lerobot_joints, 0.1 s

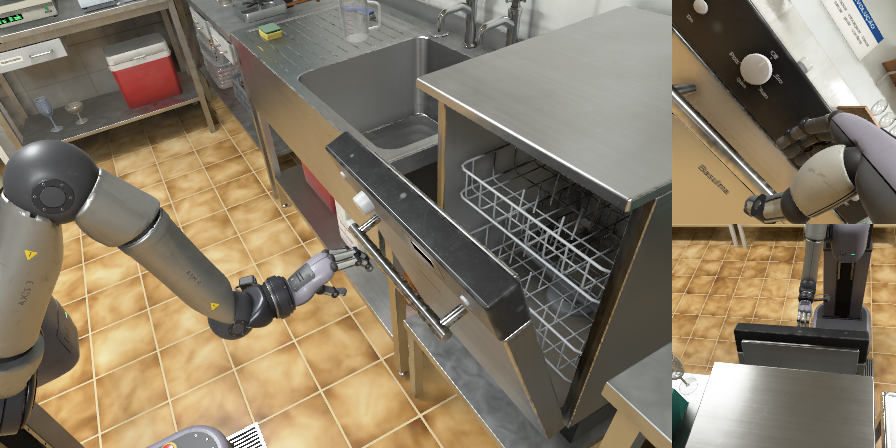R joints 144 -8 -3 127 1 68 8, 558 -153 149, 75 0 -66, 66 0 75, 52, tips 13 7 104, 18 72 105, 3 72 105, -10 73 102. Torso joints 656. Camera 364 -658 717, 26 72 -64, 89 -44 -13
{"j1.pos": 144.4, "j2.pos": -8.2, "j3.pos": -3.5, "j4.pos": 127.3, "j5.pos": 1.3, "j6.pos": 67.9, "j7.pos": 7.9, "grip.pos": 65, "thumb_x.pos": 12.6, "thumb_y.pos": 6.8, "thumb_z.pos": 104.5, "index_x.pos": 17.7, "index_y.pos": 71.7, "index_z.pos": 105.3, "middle_x.pos": 3.4, "middle_y.pos": 71.6, "middle_z.pos": 105.1, "ring_x.pos": -10.4, "ring_y.pos": 72.5, "ring_z.pos": 102.2, "t1.pos": 656.4}

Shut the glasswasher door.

{"j1.pos": 133.9, "j2.pos": -7.0, "j3.pos": -4.2, "j4.pos": 122.3, "j5.pos": 2.7, "j6.pos": 83.2, "j7.pos": 6.7, "grip.pos": 65, "thumb_x.pos": 12.8, "thumb_y.pos": 6.5, "thumb_z.pos": 104.4, "index_x.pos": 17.7, "index_y.pos": 71.8, "index_z.pos": 105.3, "middle_x.pos": 3.4, "middle_y.pos": 72.1, "middle_z.pos": 105.1, "ring_x.pos": -10.5, "ring_y.pos": 72.0, "ring_z.pos": 102.2, "t1.pos": 656.8}
